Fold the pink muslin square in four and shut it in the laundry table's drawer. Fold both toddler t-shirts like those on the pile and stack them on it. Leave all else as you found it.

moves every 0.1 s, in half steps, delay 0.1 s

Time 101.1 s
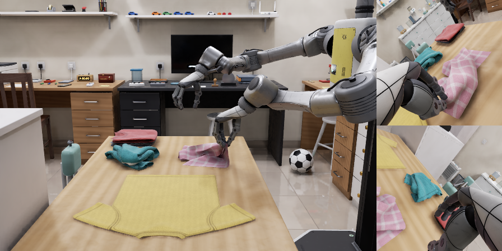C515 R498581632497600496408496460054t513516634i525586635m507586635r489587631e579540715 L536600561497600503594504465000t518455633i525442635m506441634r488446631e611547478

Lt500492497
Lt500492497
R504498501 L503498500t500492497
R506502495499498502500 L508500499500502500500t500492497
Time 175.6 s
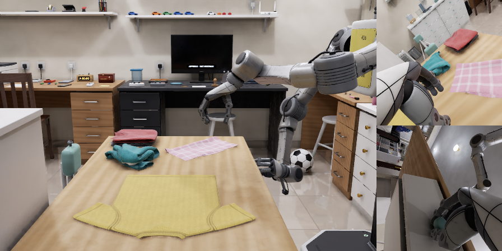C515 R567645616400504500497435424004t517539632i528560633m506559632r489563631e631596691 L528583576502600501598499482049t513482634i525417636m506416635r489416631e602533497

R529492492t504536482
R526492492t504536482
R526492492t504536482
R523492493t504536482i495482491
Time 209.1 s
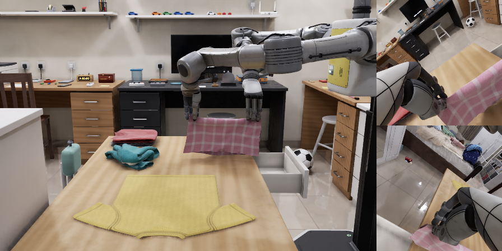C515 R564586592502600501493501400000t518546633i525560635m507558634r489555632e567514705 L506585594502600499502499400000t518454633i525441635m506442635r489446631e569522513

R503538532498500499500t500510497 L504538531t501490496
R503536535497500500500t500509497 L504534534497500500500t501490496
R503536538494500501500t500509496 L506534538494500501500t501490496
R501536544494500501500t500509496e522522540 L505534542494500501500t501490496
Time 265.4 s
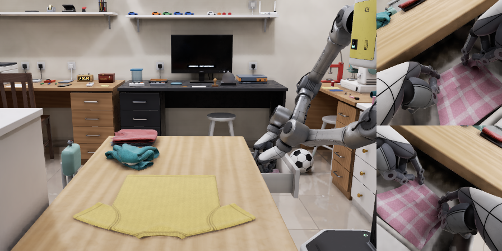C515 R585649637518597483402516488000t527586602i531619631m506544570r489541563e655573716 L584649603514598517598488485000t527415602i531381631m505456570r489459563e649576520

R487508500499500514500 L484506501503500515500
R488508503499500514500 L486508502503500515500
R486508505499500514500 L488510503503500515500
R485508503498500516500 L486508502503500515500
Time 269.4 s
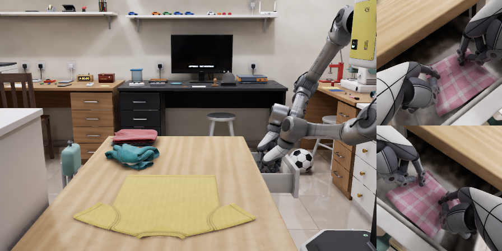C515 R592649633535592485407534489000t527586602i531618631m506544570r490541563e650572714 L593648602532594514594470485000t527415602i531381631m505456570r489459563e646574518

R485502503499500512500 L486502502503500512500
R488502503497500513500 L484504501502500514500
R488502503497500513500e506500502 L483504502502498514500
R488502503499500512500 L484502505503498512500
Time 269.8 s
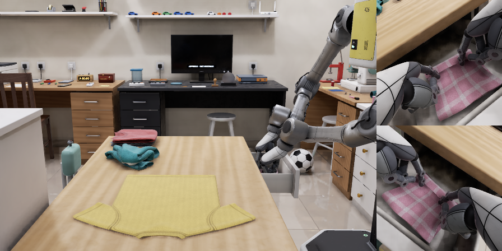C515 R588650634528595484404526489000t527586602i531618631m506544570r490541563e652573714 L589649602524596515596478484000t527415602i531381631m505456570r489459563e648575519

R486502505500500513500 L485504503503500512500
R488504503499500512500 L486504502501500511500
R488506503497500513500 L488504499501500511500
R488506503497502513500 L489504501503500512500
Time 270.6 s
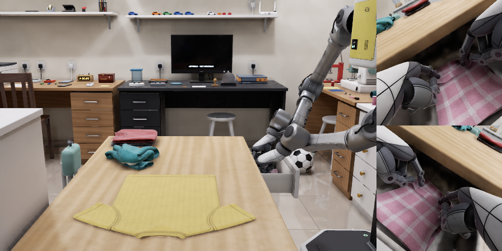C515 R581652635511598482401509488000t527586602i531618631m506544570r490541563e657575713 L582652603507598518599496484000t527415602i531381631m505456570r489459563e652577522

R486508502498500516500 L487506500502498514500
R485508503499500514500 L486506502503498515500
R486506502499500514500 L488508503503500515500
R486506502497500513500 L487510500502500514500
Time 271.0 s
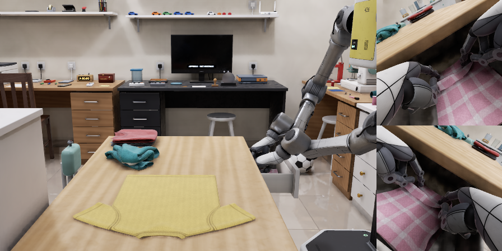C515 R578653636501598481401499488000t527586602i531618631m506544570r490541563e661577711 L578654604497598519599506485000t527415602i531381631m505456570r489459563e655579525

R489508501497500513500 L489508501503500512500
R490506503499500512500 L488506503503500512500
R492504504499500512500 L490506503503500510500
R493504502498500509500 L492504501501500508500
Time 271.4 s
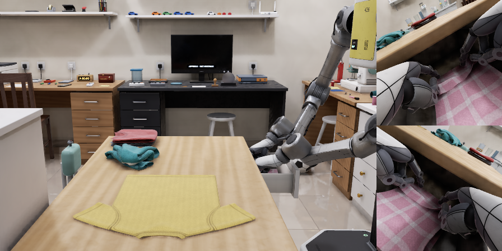C515 R574655636492598480401490488000t527586602i531618631m506544570r490541563e664579708 L575656604488597521598515485000t527415602i531381631m505456570r489459563e658581529

R496502502498500506500r499500501 L494502501501500506500
R499502502 L497502500502500504500
L500500500
R502500501500502500500
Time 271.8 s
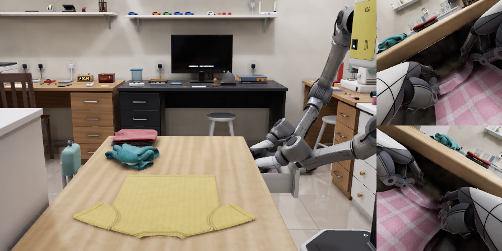C515 R573655636488597479402485488000t527586602i531618631m506544570r489541564e666580706 L573657604484596522597519485000t527415602i531381631m505456570r489459563e660582531

hold
hold
R504482495500500497500e483492515 L506482499498500496500
R506464489499500492500 L513464500498500493500
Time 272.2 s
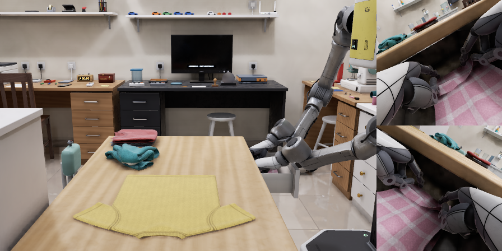C515 R573655636488597480402485488000t527586602i531618631m506544570r489541564e667581705 L573657604484596522597520485000t527415602i531381631m505456570r489459563e660582531

R509458485499500489500r501500499 L517458498499500489500
R514460483500500487500 L520462498498500486500
R519468485502500484500 L524470496497500485500e474482472
R523476487503500480500 L526478495496500482500
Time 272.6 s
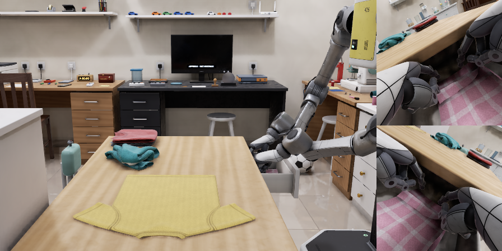C515 R575648634494598480401492489000t527586602i531618631m506544570r490541563e662578710 L576650604491597521598512485000t527415602i531382631m505456570r489459563e658580524

R530482488503500477500 L528484494496500479500
R533484487503498477500 L531488493497500478500
R537488488503498477500 L532488495497500478500
R533488490504500478500 L529490495496502479500
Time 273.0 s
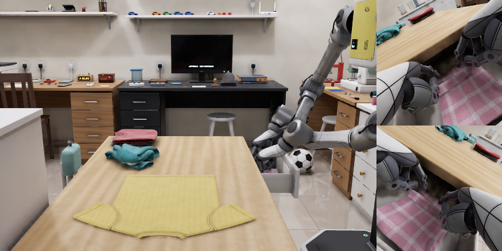C515 R581645631510598481401508489000t527586602i531618631m506544570r490541563e657575712 L583646603505598519599498485000t527415602i531381631m505456570r489459563e654577519

R525492491504500482500e476492502 L522492497495502484500
R516496495501500488500 L515496497497500488500
R507502498501500493500 L507502498
R501508498 L501508498498500496500
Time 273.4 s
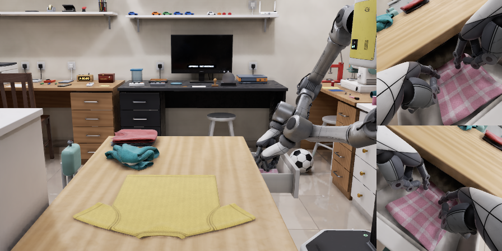C515 R587644630522596483403520489000t527586602i531618631m506544570r490541563e654574713 L588645602517597516598486484000t527415602i531381631m505456570r489459563e651575517

R500514500 L500514500500500497500
R499518502500500503500 L502518501
R499520502 L502518501
R497518500499500504500 L502518501
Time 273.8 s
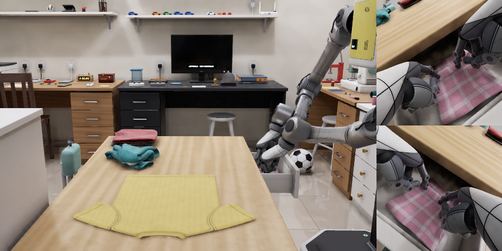C515 R587647630523596484403521489000t527586602i531618631m506544570r490541563e654575711 L588648602519597516597484485000t527415602i531381631m505456570r489459563e651575518

R494516501498500506500 L499516502
R490512503499500507500 L494514501499500504500
R486510505500500510500 L489510501501500508500
R484508505497500513500 L484512501503500512500e505506506
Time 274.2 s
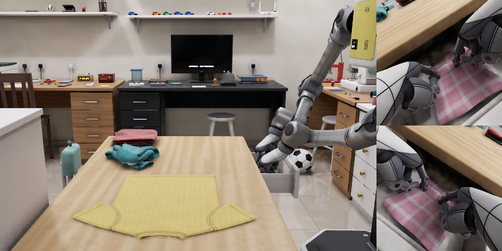C515 R586650630519597483402518489000t527586602i531618631m506544570r490541563e655576710 L587651602518597516598485484000t527415602i531382631m505456570r489459563e651576520

R481508505498500516500 L483514499502500517500e510508510
R479508504498500516500 L478514498501500518500
R479510504498500516500 L476514502504498518500
R476512504498500519500 L472514503504498518500i498500500
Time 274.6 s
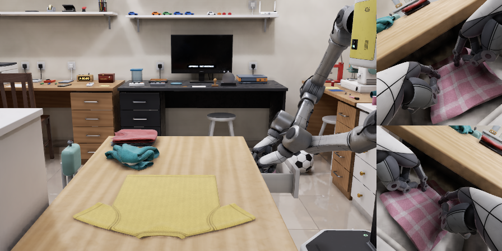C515 R581652631509598482401507488000t527586602i531618631m506544570r490541563e657577709 L583653602506598518599496484000t527415602i532381631m505456570r489459563e654578522

R475512506497500520500 L475512503502500520500
R476512504497500520500 L478510503502500520500
R476510504497502520500e519512479 L480508502504500518500i499500501
R482510504498502519500 L485508503503500515500
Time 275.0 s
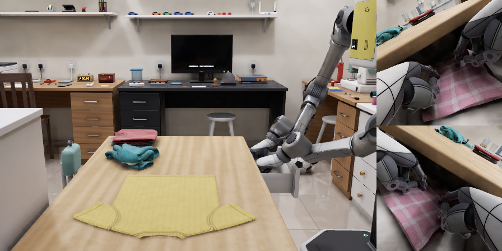C515 R575654632496598480401494488000t527586602i531618631m506544570r490541563e661579706 L576656603493598520598511484000t527415602i531381631m505456570r489459563e658581527

R488508503497500513500 L489504501501500511500
R494504505498500509500 L494500501i500501500
R499490504500500503500 L500488497
R504476501501500498500 L504474498500498497500
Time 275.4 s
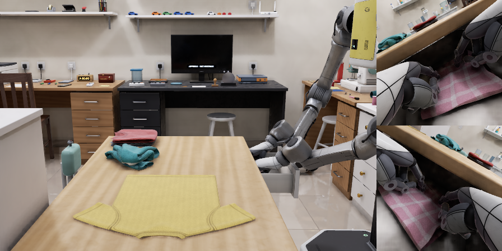C515 R571656633487597479402484488000t527586602i531618631m506544570r490541563e665581702 L573657604485597521597519484000t527415602i530381631m505456570r489459563e661582531

R510468500501500496500 L508466499499498494500i501500500
R512470501501500496500 L510466500499500492500e478488473
R507480501 L507478501e480490480
L504490501
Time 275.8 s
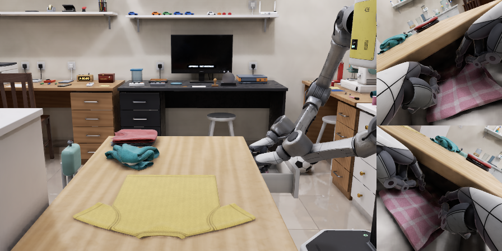C515 R573651633489597479402486488000t527586602i531619631m506544570r490541563e664580706 L575651603488597521598515485000t527415602i531381631m505456570r489459563e659581526

hold
L500496500i500499499
hold
R503498500
R514496498501500493500 L507496498498500496500i500498499
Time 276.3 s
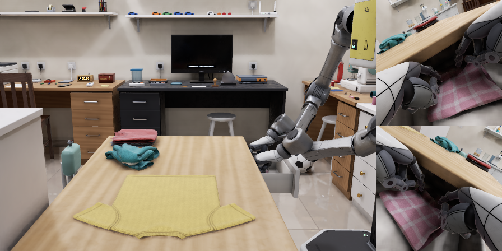C515 R573650633489597479402486488000t527586602i531619631m506544570r490541563e664579707 L575650603489597521598514485000t527415602i531383631m505456570r489459563e658580525

R528492497501500483500 L518494494499500489500
R536488495502500478500 L525496491498500483500i500498499
R538490497503500477500 L526498492498500483500i500499500
R530500498503500480500 L518504494497500488500i500500501
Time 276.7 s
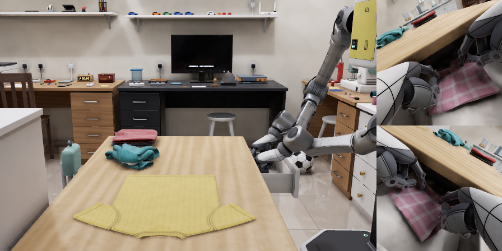C515 R579649633500598480401498489000t527586602i531619631m506544570r490541563e662578710 L579650602497598520599506485000t527415602i531380630m505456570r489459563e657579522

R517510498503500487500 L508512496497500490500i500501501
R508514499502500491500e481494498 L503516500
R506516499501500493500e481496498 L503516500499500494500
R504510501501500493500e486496499 L506512499499500494500
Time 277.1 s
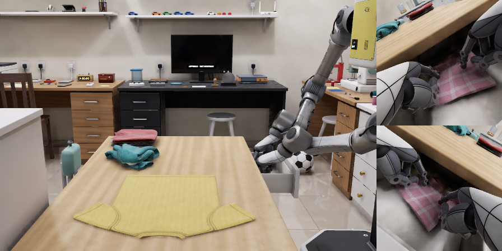C515 R583651632510598482401508489000t527586602i531619631m506544570r490541563e659577711 L581652602503598519599500485000t527415602i531381631m505456570r489459563e655578522

R508504499502498491500 L507502501499500492500
R511498499503498490500 L513496500499500489500
R513498500501500488500 L516496499497500488500
R514498501501502488500 L518496499497500485500i500502500
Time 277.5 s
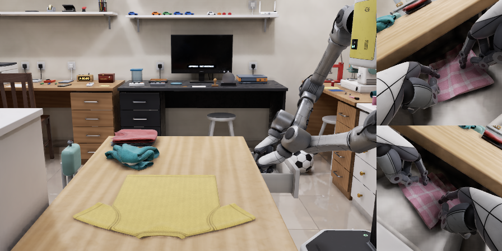C515 R584652632516597483402514488000t527586602i531621630m506544570r490541563e657576711 L583653601510598518599493485000t527415602i531379630m505456570r489459563e654578522

R514498501503500487500 L523496500496500482500i499504501
R517498501502500484500i499496501 L527496498496502482500e476488489
R517498501502500484500i499495502 L527498498496502482500i499506502
R517498501501500486500i498493503 L525498497496500479500i499507503
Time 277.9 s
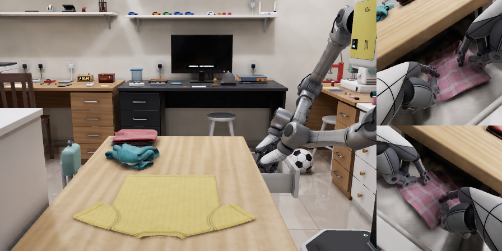C515 R588652632524596483403522489000t527586602i532623629m506544570r490541563e654575712 L588651601520597516597483485000t527415602i532378629m505456570r489459563e651576520

R516498499503500487500i498493503 L525496497496500479500
R514498501503500487500i498492503 L527496498496500482500i498509504
R514498501503498487500i498492503 L524494498495502484500i498509504
R512496501503498490500 L520494500497502485500i497509503
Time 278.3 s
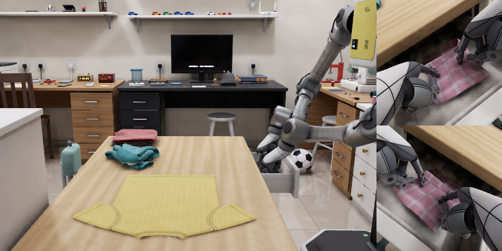C515 R590650632530594484405529489000t527586602i532620630m506544570r490541563e653574713 L592649601530594515595473485000t527415602i532379630m505456570r489459563e648574518

R509494502502500491500i498493502 L513492500499500489500
R504486501 L508484499i498506502
R502476501501500498500i499497501 L503472500i499502501
R498468503i500503499 L499466502i501497499
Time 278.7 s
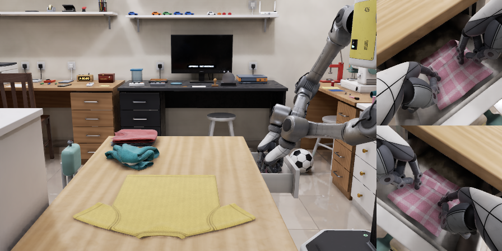C515 R592648633534593484406532489000t527586602i530613633m506544570r490541563e652573713 L595646601535593514593467485000t527415602i530387633m505456570r489459563e647574517

R498468503500500503500i501505499 L497466500499500502500i501495498
R499478502i501505498 L500476500i501495498
Ri501503499 L500490500
hold
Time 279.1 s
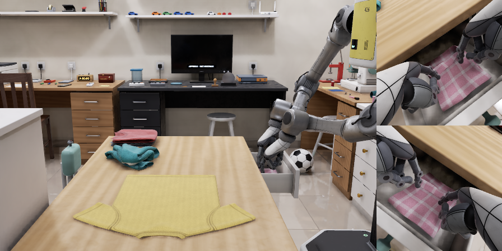C515 R591643633532593485406531489000t527586602i531618631m506544570r490541563e651572715 L594641601534593514594468485000t527415602i531383631m505456570r489459563e646573516

hold
hold
hold
R501500506503502502500 L501504496
R500502510509504505500 L502510491
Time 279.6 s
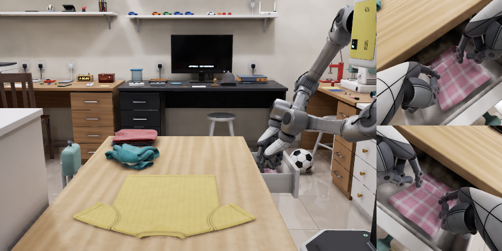C515 R591643633533593485406531489000t527586602i531619631m506544570r490541563e651572715 L594641601534593514593468485000t527415602i531382631m505456570r489459563e646573516

R499506514512506507500 L500514490
R499508514512506507500 L499514492e495498496
R499510514511504509500 L501516496
R499510512508504509500e501502498 L501518498
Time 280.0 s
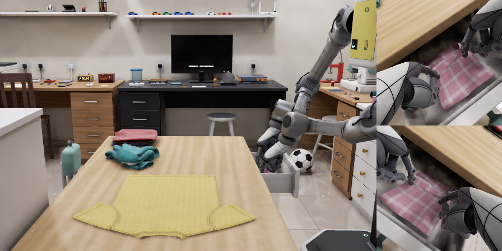C515 R590644636528595490404528495000t527586602i531619631m506544570r490541563e652573714 L594644599534593514593468485000t527415602i531382631m505456570r489459563e646572515

R498512509505502506500e501500498 L502518501
R498514506502500504500 L502514501
R498514503499500504500
R494514501499500507500
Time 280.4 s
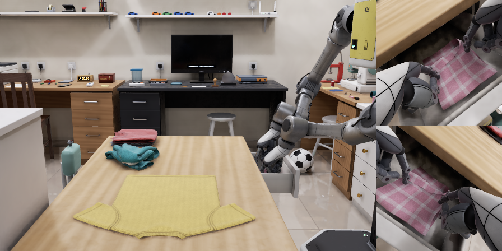C515 R589647638524597494403524497000t527586602i531619631m506544570r490541563e653574714 L594647599534593514593467485000t527415602i531382631m505456570r489459563e646573516

R492512501499500507500
R490508500498500509500
R487506500499500512500r499500501
R484506501499500512500
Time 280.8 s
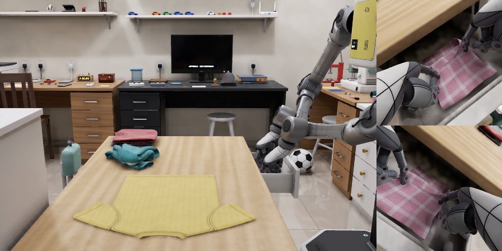C515 R587650638519598493402519497000t527586602i531619631m506544570r490541563e655575713 L594648599534593514593468485000t527415602i531382631m505456570r489459563e647573516

R482506501497498513500
R480508500497498513500
R481506498497500513500
R483506499497500513500
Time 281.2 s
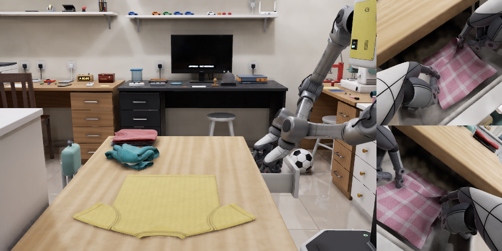C515 R583651638510599492401510496000t527586602i531619631m506544570r489541564e656575712 L594648599534593514593468485000t527415602i531382631m505456570r489459563e647573516

R486506499497498513500
R485506496496498512500
R486506495495498514500
R486506492493496512500e504502495
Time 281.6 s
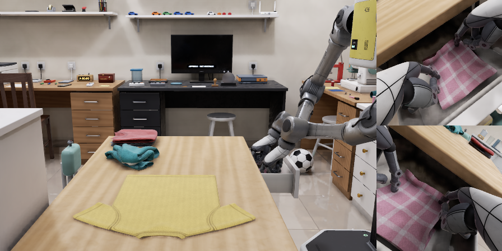C515 R579652638502600491400501495000t527586602i531619631m506544570r489541564e658577710 L594648599534593514593468485000t527415602i531382631m505456570r489459563e647573516

R487506490494496511500e499502494
R487504490494496511500
R489504489493496509500
R489506489493496509500
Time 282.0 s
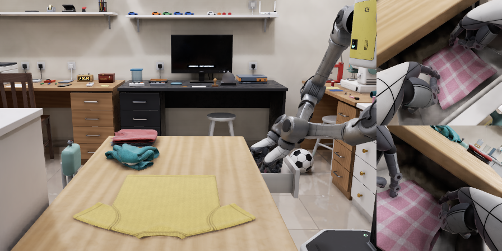C515 R575654635494599486401493492000t527586602i531619631m506544570r489541564e658577709 L594648599534593514593468485000t527415602i531382631m505456570r489459563e647573516

R487506487493496509500
R488504486493496509500
R490504487494496508500
R493504489
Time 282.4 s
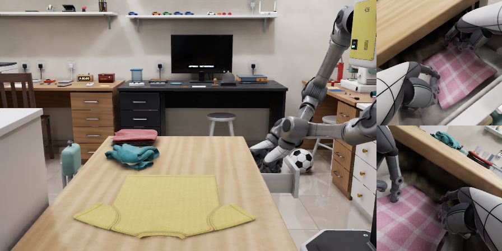C515 R572655632488597481402486489000t527586602i531619631m506544570r489541564e660579706 L594648599534593514593468485000t527415602i531382631m505456570r489459563e647573516

R496500495498498503500
hold
hold
hold
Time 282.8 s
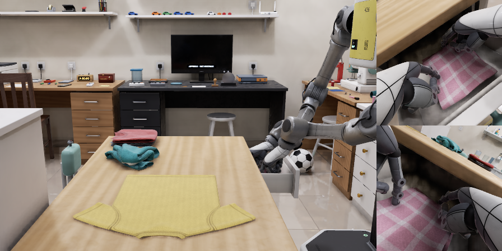C515 R571655631486597479402484488000t527586602i531619631m506544570r489541564e660579704 L594648599534593514593468485000t527415602i531382631m505456570r489459563e647573516

hold
hold
R498498499
hold
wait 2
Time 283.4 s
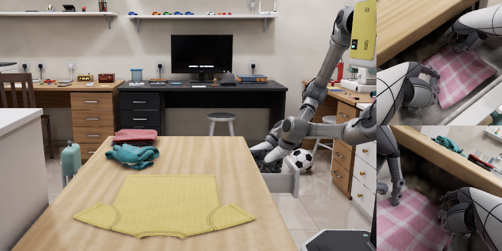C515 R570655631486597479402483488000t527586602i531619631m506544570r489541564e660579704 L594648599534593514593468485000t527415602i531382631m505456570r489459563e647573516

R506488502501500498500 L502490501
R510476503501500496500 L502480501
R513468503501502493500 L502470501
R518466504502500491500 L501464498
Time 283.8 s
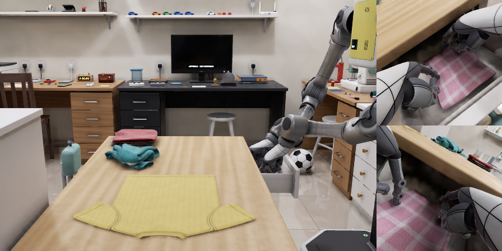C515 R572652631488597479402485488000t527586602i531619631m506544570r489541564e659579706 L594645599534593514594468485000t527415602i531382631m505456570r489459563e646573516

R523464503503500487500e477480533 L501458496
R529464505502500481500e473476535 L501454496500500503500
R535464504503500477500e470474532 L501448496501500506500
R538462504504500475500 L502442491501500508500
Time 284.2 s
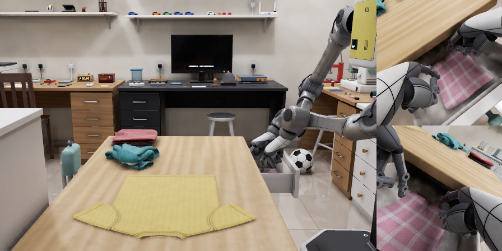C515 R577645632498598480401496489000t527586602i531619631m506544570r489541564e656575713 L594636599533593514594469485000t527415602i531382631m505456570r489459563e646571513

R539460505504500478500 L503438487503500510500
R536456505504498482500 L503436487503502510500e499484472
R532450507 L502438484501502511500e498482470
R525444507 L502438484501500511500e501484473
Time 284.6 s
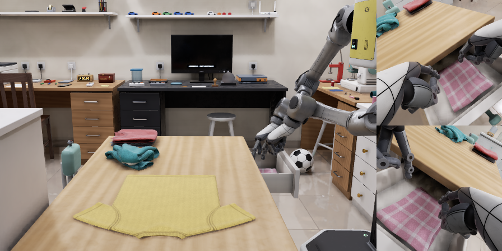C515 R585637633512598482401510488000t527586602i531619631m506544570r489541564e653571719 L594623596526595515596477485000t527415602i531382631m505456570r489459563e647568508

R522438507498500499500 L505440481501500511500e505484474
R523434510 L502442478501500511500e504484472
R520434510500500503500 L498446473500500510500e502480471
R518438509 L493450467498498509500e501478470
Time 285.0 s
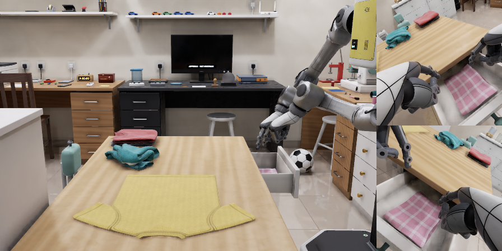C515 R590624635512598482401510488000t527586602i531619631m506544570r489541564e653567725 L593611592517597517598485485000t527415602i531382631m505456570r489459563e648565501

R521444506500500503500 L486448459497498510500e500472464
R525452504500500503500 L481448450496498512500e499468459
R532460502501502506500 L476448443496498512500e502462456
R541470499503502510500 L472450438496496512500e502458456
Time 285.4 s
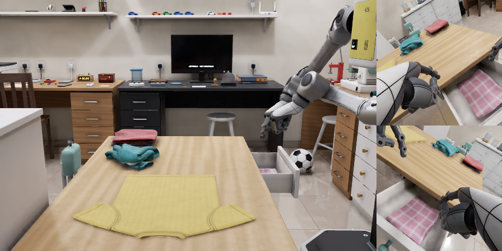C515 R594612636509598482401507489000t527586602i531619631m506544570r489541564e654565728 L590600582509599514599493486000t527415602i531382631m505456570r489459563e648559494

R550474498506504515500 L471452437496496512500
R555478497508506519500 L468454440494496511500
R555478497508506522500e548520487 L467460444494496511500
R552482498508506522500e545518487 L471464452495496509500
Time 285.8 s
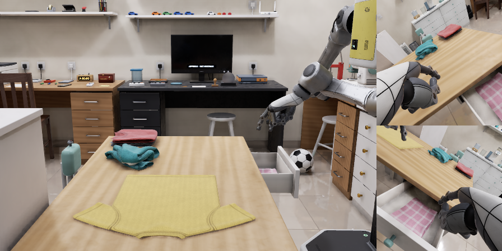C515 R604607637497599486400495492000t527586602i531619631m506544570r489541564e663568728 L582590569501599511599501489000t527415602i531382631m505456570r489459563e649550485

R545486497506506518500e540516488 L477470462497496508500
R535490497505504514500 L484476472498498506500
R521496499 L492486484498498503500
hold
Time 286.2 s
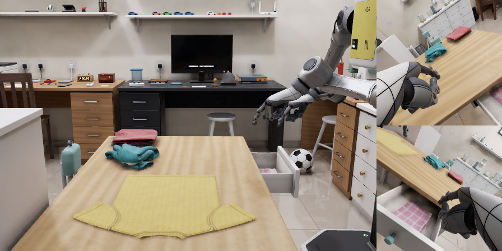C515 R612603636484598490401483495000t527586602i531619631m506544570r489541564e671571725 L578585561496599509599505491000t527415602i531382631m505456570r489459563e650544479

hold
hold
hold
hold
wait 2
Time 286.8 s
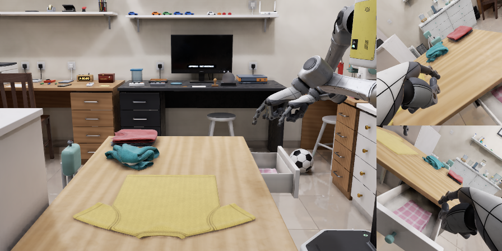C515 R612604636484598490401484495000t527586602i531619631m506544570r489541564e672571725 L577585561495600509600505492000t527415602i531382631m505456570r489459563e650543479

R502500501
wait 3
Rt499498502m500500499
Rt497487513i498498502m500496509r501498505
Rt490454532i496494504m500509540r500499529
Rt485429532i495495503m500545561r499521558
Rt486421517i496495502m502569553r498558560
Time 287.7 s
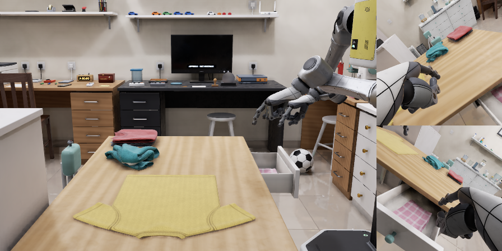C515 R612604636484598490401484495003t521560626i528616634m505543596r489537582e672571725 L577585561495600509600505492000t527415602i531382631m505456570r489459563e650543479

Rt491449502m501559525r500565537
Rt496471495i499500500m500530503
Rm500510499r501518500
Rr500512498
